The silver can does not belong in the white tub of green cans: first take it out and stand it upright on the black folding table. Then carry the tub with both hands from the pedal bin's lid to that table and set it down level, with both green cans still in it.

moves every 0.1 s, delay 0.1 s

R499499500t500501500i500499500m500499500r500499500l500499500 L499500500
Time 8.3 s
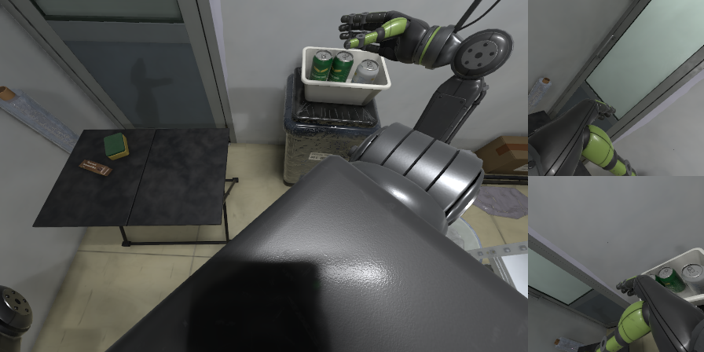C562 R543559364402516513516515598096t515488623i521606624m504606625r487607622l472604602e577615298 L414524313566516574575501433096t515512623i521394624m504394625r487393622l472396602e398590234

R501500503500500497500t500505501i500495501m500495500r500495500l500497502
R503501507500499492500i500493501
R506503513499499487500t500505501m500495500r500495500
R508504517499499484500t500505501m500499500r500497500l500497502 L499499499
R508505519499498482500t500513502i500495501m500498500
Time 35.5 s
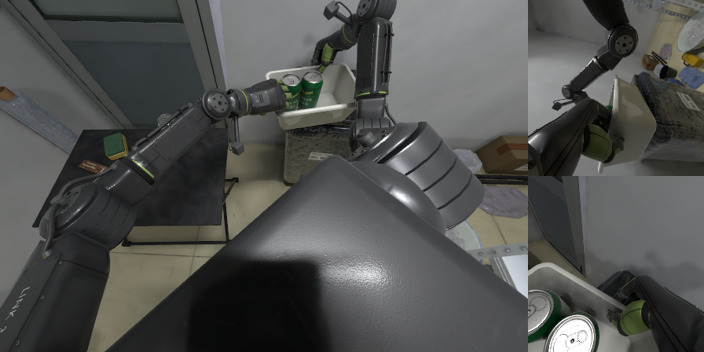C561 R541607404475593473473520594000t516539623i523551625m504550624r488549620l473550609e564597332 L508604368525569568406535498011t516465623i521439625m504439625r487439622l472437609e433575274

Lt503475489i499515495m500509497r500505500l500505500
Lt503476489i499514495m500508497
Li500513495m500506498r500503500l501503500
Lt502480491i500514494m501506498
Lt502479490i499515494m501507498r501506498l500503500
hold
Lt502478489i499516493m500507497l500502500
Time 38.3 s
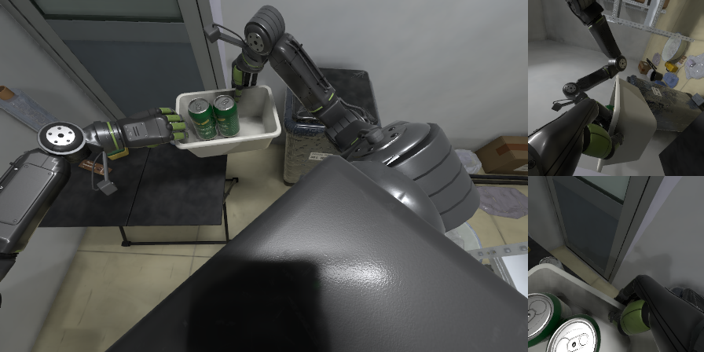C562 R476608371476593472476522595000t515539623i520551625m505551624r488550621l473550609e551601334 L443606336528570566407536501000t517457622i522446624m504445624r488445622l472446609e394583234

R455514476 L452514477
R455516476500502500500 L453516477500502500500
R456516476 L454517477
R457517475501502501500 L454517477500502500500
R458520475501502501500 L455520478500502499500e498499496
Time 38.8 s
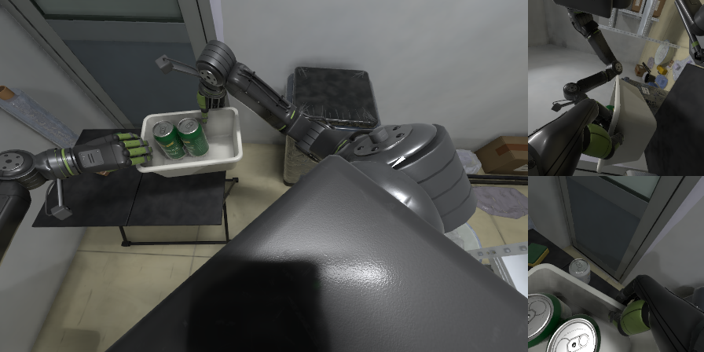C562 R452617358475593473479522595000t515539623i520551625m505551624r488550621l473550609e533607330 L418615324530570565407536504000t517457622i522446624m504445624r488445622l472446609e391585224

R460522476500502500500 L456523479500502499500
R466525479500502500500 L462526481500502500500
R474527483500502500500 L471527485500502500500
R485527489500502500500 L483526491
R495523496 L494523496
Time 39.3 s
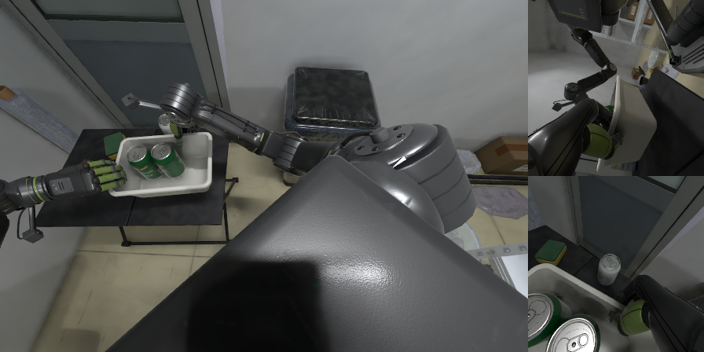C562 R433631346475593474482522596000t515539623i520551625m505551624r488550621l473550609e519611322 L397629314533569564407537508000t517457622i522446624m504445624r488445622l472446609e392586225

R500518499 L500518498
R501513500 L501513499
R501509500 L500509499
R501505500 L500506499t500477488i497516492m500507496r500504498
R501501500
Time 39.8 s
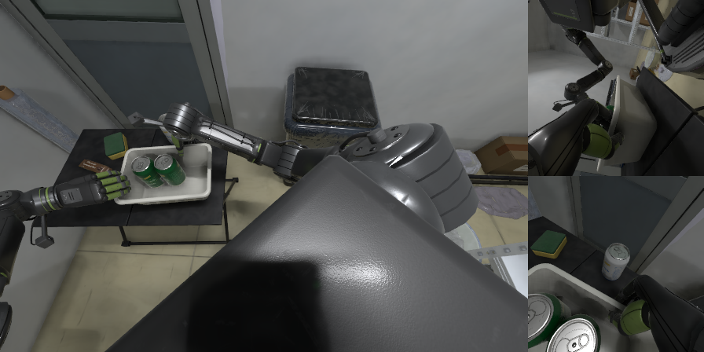C562 R431641345474593474483522596000t515539623i520551625m505551624r488550621l473550609e520614318 L395639313533569564407536508000t517457622i522446624m504445624r488445622l472446609e396589231

Rt503527487r500497499
L500499500i503514494m501508496
hold
hold
R500501500t502521491i500486493m500496498 L502500500t501483492i502512495m501506497r501503499
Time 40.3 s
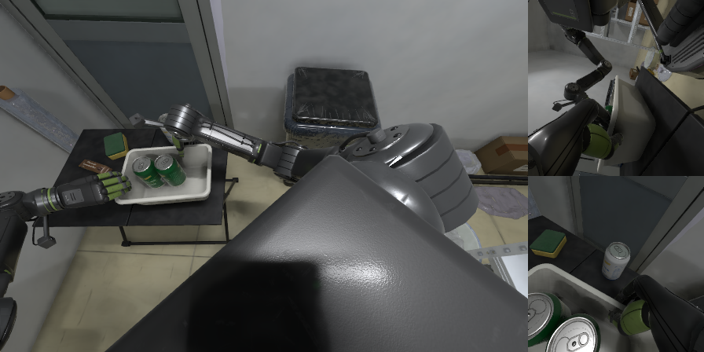C562 R431642345474593474483522596000t515539623i520551625m505551624r488550621l473550609e520614318 L395640313533570564407536508000t516457621i518446624m504445624r487445622l472446609e397589232

Rt501507497i500495498m500498499r500499500 Lt500494498i500504499m500502499r500501500
Rt500499500i499501500m500501500r500501500l500501500 Lt500501500i499499500m500499500r500499500l500499500
Rt500497500i499503500m500504500r500504500l500504500 Lt499503500i498497500m499497500r500497500l500496500
Rt500496500i499505500m500506500r500507501l499505500 Lt500504500i499495500m500495500r500496500l500494500
Rt500483500i500518500m500515500r500517501l499517501 Lt499518501i500483500m500487500r500487499l500482500
Rt500484501i501516500r500514500l499520501 Lt500520502i502486501m500486501
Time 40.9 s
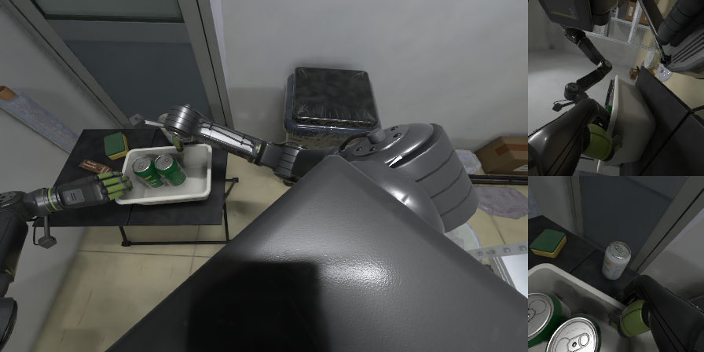C562 R431642345474593474483522596004t515535623i520554625m505555624r488554621l473553609e520614318 L395640314533570564407537508004t516461622i517442624m504442624r487442622l472442609e397589232

Rt500491501i501514500m500513501 Lt500514502i503491501r500491499l500489500
Ri501506500r500508500l500508499 Lt500505501r500494500l500495500
R501498500 L501497499
R502489502l500502500 L499489500
R503479503 L497480502
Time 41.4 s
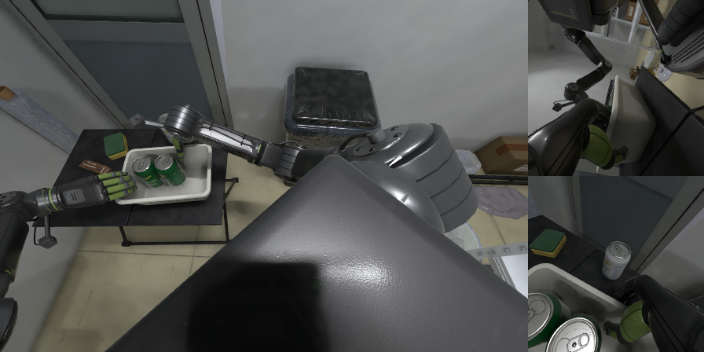C562 R431642345474593474483522596036t515522624i521572625m505572625r488572622l472574609e520614318 L395640313533570564407537508036t515479624i520428626m504428625r487428621l472425610e396589232

R504472505e499491511 L494472503i501500500
R506468507t500494500i500505500m499506500r500506500l500506500 L494468502t500505500i501494500m500494500r500494500l500495500
R511466513t500482500i500517500m499517500r500514501l500517499 L494468498t500517500i500482500m500483500r500483500l500483499e488486492
R517466518t500472500i500528500m500523501r500526500l499525495 L495471494t500528500i500472500m501477501r501478502l499475494
R520469520t500476499i500526499m500526500r500525500l500520493 L495472490t500525500i500475499m501474500r500474500l501481494
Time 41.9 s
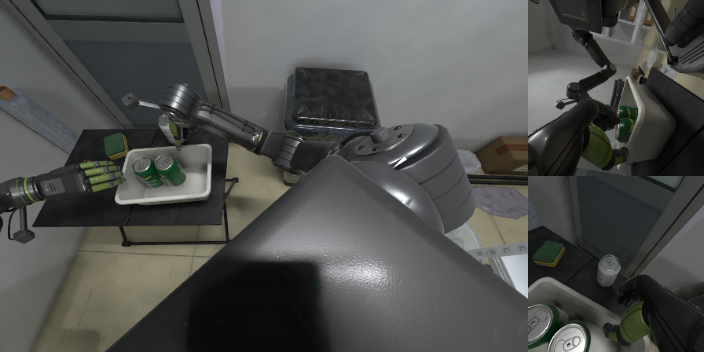C562 R434628349474593474483522596050t515514625i521580625m504579625r488580622l472584610e520610323 L392626314533570564407536508050t515485624i521420626m504421625r487420622l472417610e392584228

R520474519t500484497m500518499r500518499l501510495 L495473487t500517498i500486498m500482499
R516479515t500493498l500505497 L495476488i500495498l500494497
R511485511 L496481492l499496498
R505492506m500501500 L499490496m500499500
R502497502
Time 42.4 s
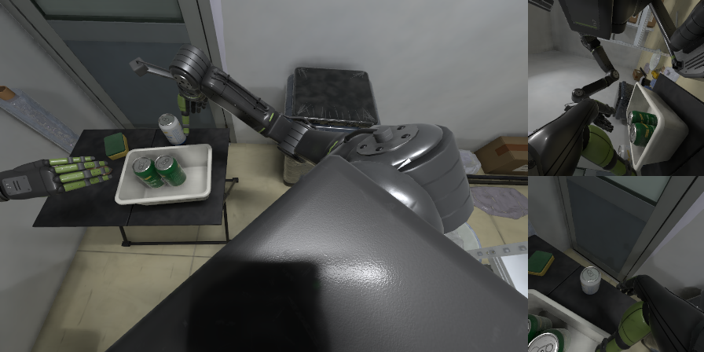C562 R442616359474593474483522596096t515488623i521606624m504606625r488607622l472604602e523605330 L390614309533570564407536508096t515512623i521397625m504394625r487394622l472396602e387580220

L501499500
hold
hold
hold
R501500499
R502501500
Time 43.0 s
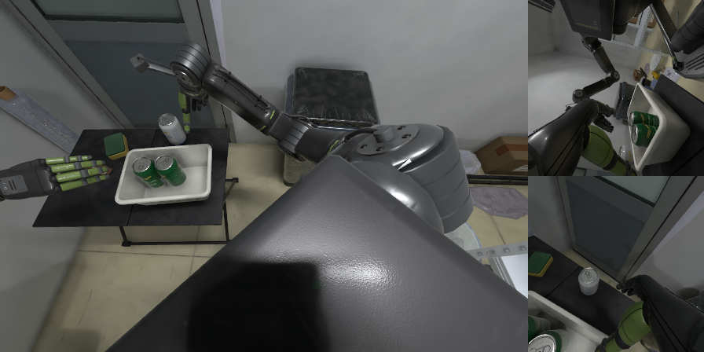C562 R443615359474593474483522596096t515488623i521606624m504606625r488607622l472604602e523605330 L389613309533570564407537508096t515512623i521398626m504394625r487394622l472395602e387580220

hold
hold
hold
hold
hold
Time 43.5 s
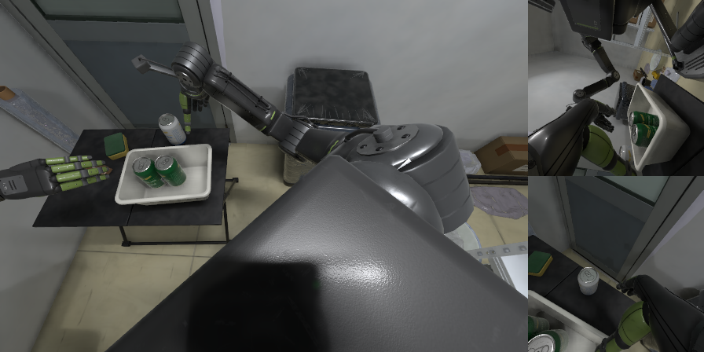C562 R443616359474593474483522596096t515488623i521606624m504606625r488607622l472604602e524605330 L389613309533570564407537508096t515512623i521398626m504394625r487394622l472395602e387580220

hold
hold
hold
hold
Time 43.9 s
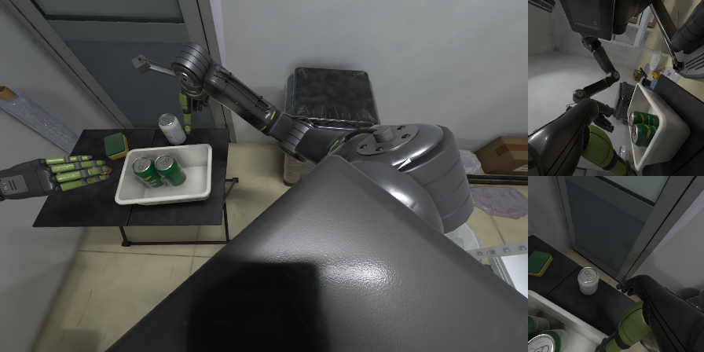C562 R443616359474593474483522596096t515488623i521606624m504606625r488607622l472604602e524605330 L389613309533570564407537508096t515512623i521398626m504394625r487394622l472395602e387580220

hold
hold
hold
hold
hold
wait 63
done
